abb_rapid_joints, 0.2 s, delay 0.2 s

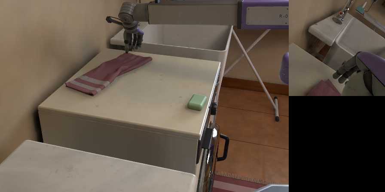R joints -40 84 317 -37 -77 94, 766 457 892, 8 9 -99, 70 -71 0, 40, tips 15 20 122, 21 75 123, 4 75 123, -13 75 119, -28 77 107. Torso joints 667. Camera -562 1082 1448, 77 -41 -48, -47 -88 0
MoveAbsJ [-39.7,84.1,316.7,-37.2,-76.9,94.0], vmax, fine, tool0;
g_MoveTo 40.1;
Set_thumb [14.7,20.0,121.8];
Set_index [21.1,75.1,123.0];
Set_middle [4.2,75.1,122.9];
Set_ring [-12.9,75.2,119.3];
Set_little [-27.7,77.2,107.3];
Set_torso [666.6];

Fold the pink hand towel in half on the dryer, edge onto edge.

MoveAbsJ [-39.9,82.8,320.6,-37.6,-76.5,98.1], vmax, fine, tool0;
g_MoveTo 40.3;
Set_thumb [14.7,19.6,121.8];
Set_index [21.1,75.2,123.0];
Set_middle [4.3,75.2,122.8];
Set_ring [-12.9,75.3,119.3];
Set_little [-27.6,77.5,107.5];
